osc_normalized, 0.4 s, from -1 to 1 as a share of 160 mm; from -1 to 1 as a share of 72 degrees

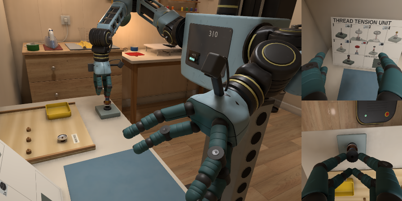R 376 -295 102, 0 0 -100, 5 100 0, 22, tips 19 -18 131, 19 20 131, -19 6 127, -19 -5 127. L 480 360 250, 88 9 -47, 11 -99 0, 112, tips 19 66 131, 19 -66 131, -19 -66 131, -19 66 131. Base. Camera 603 543 428, -44 -81 -38, -89 46 6

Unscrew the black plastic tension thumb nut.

[-0.024, 0.062, 0.001, 0.001, -0.002, 0.472, 0.87, 0.000, 0.000, 0.000, 0.000, 0.000, 0.000, 0.000, 0.000, 0.000, 0.000, 0.000, 0.000, 0.000, 0.000, 0.000, 0.000, 0.000, 0.000, -1.00, 0.000, 0.000, 0.000, 0.000, 0.000, 0.000, 0.000, 0.000, 0.000, 0.000, 0.000, 0.000, 0.000, 0.000, 0.000]
